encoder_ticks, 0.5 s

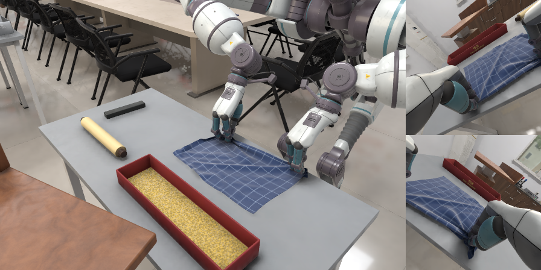R joints 144 34 -119 122 51 -63 94, 694 -18 801, 1 0 -100, 99 14 1, 0, tips 20 46 154, 28 62 154, 5 59 154. L joints -41 117 67 131 49 -69 83, 658 224 808, 0 0 -100, -100 -6 0, 0, tips 19 -49 154, 29 -63 155, 5 -60 154. Torso joints 278. Base. Camera 1303 580 1363, -54 -64 -55, -76 65 -2
3692,2435,690,3438,2633,1331,3120,0,20,46,154,28,62,154,5,59,154,1582,3380,2813,3541,2609,1266,2987,0,19,-49,154,29,-63,155,5,-60,154,278,0,0,2048

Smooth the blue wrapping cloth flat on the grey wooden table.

3685,2440,681,3452,2614,1332,3132,22,21,34,153,30,83,155,5,87,157,1574,3382,2809,3538,2603,1270,2990,0,25,-81,141,28,-42,145,7,-52,150,283,0,0,2048
